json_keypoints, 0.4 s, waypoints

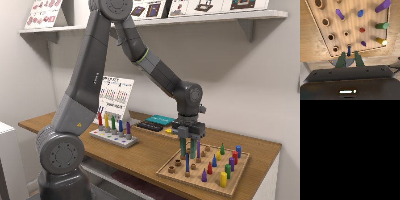R 428 -207 101, 0 0 -100, 0 -100 0, 28. Base. Camera -267 -615 529, 74 61 -27, 63 -78 -4
{"arm": {"points": [428.6, -206.9, 220.6, 428.0, -182.9, 100.6, 428.2, -230.9, 100.6]}, "base": [0.0, 0.0, 0.000]}

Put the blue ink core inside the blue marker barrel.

{"arm": {"points": [429.0, -204.5, 220.0, 428.3, -180.6, 100.0, 428.5, -228.6, 100.1]}}
